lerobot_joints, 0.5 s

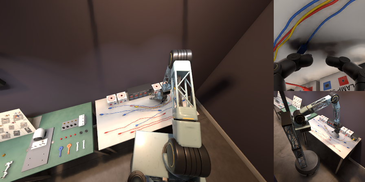R joints -1 66 -4 106 -22 -7 -56, 706 -29 932, 25 -2 -97, 21 98 4, 25, tips 0 -25 158, 30 125 157, 0 23 160, -30 123 159. Torso joints 850. Base. Head 6 53. Camera 14 210 1993, 60 6 -80, 10 -100 0
{"j1.pos": -0.8, "j2.pos": 66.3, "j3.pos": -3.9, "j4.pos": 106.1, "j5.pos": -22.1, "j6.pos": -7.2, "j7.pos": -55.7, "grip.pos": 16, "thumb_x.pos": 0.0, "thumb_y.pos": -25.2, "thumb_z.pos": 158.2, "index_x.pos": 30.3, "index_y.pos": 124.9, "index_z.pos": 156.8, "middle_x.pos": 0.0, "middle_y.pos": 23.1, "middle_z.pos": 159.8, "ring_x.pos": -30.3, "ring_y.pos": 122.6, "ring_z.pos": 158.9, "t1.pos": 849.6, "forward.pos": 0.0, "left.pos": 0.0, "turn_left.pos": 0.0, "pan.pos": 5.6, "tilt.pos": 52.7}

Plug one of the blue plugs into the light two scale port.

{"j1.pos": -2.1, "j2.pos": 63.3, "j3.pos": -6.6, "j4.pos": 111.6, "j5.pos": -16.4, "j6.pos": -9.0, "j7.pos": -51.1, "grip.pos": 23, "thumb_x.pos": 0.0, "thumb_y.pos": -30.2, "thumb_z.pos": 158.2, "index_x.pos": 30.3, "index_y.pos": 124.3, "index_z.pos": 157.0, "middle_x.pos": 0.0, "middle_y.pos": 28.1, "middle_z.pos": 159.8, "ring_x.pos": -30.3, "ring_y.pos": 125.7, "ring_z.pos": 156.0, "t1.pos": 849.5, "forward.pos": 0.1, "left.pos": 0.0, "turn_left.pos": 0.0, "pan.pos": 5.6, "tilt.pos": 52.7}
